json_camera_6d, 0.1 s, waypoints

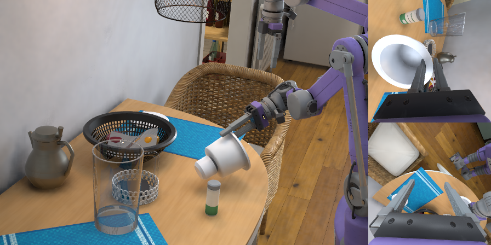R 282 -213 2096, -7 91 41, 39 40 -83, 80. L 124 43 1829, -82 53 -20, -35 -75 -56, 19. Camera 1680, 7 -91 -41
{"right": {"position": [0.282, -0.213, 2.096], "rotation": [0.920, -0.101, 0.379, 0.387, 0.399, -0.831], "gripper": 0.080}, "left": {"position": [0.124, 0.043, 1.829], "rotation": [0.444, 0.389, -0.807, -0.353, -0.752, -0.557], "gripper": 0.019}}

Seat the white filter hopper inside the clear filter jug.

{"right": {"position": [0.282, -0.213, 2.096], "rotation": [0.920, -0.101, 0.379, 0.387, 0.399, -0.831], "gripper": 0.080}, "left": {"position": [0.123, 0.043, 1.828], "rotation": [0.477, 0.387, -0.789, -0.401, -0.704, -0.587], "gripper": 0.013}}
